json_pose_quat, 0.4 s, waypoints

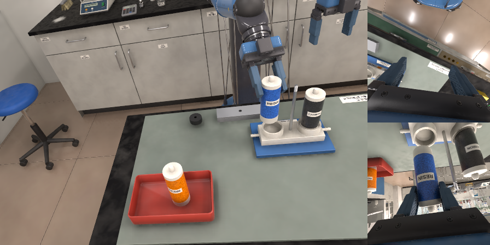R 672 -274 190, 78 -9 -61, 12 99 0, 46. L 519 -12 196, 0 0 -100, 0 100 0, 94. Camera 1149 -540 594, -74 7 -67, 24 96 -17
{"right": {"position": [0.672, -0.274, 0.190], "rotation": [0.438, 0.053, 0.897, -0.026], "gripper": 0.046}, "left": {"position": [0.519, -0.012, 0.196], "rotation": [0.000, 0.000, -1.000, 0.000], "gripper": 0.094}}

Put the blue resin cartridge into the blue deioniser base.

{"right": {"position": [0.671, -0.263, 0.179], "rotation": [0.438, 0.053, 0.897, -0.025], "gripper": 0.036}, "left": {"position": [0.518, -0.012, 0.196]}}
